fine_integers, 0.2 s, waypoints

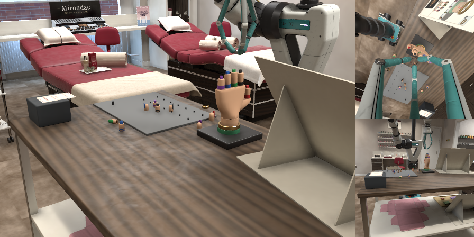R 395 33 1115, 0 0 -100, 100 -7 0, 20, tips 0 -18 198, 15 8 198, -13 7 198. Base. Camera 1196 757 1285, -59 -74 -33, -78 63 -2
39533,3289,111452,-22935,-21422,28,2025,0,-1828,19824,1485,759,19790,-1301,667,19804,0,0,0

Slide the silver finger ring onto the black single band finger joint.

39272,4159,109360,-22906,-21408,-23,522,0,-1235,19648,830,310,19577,-681,260,19594,1,8,0
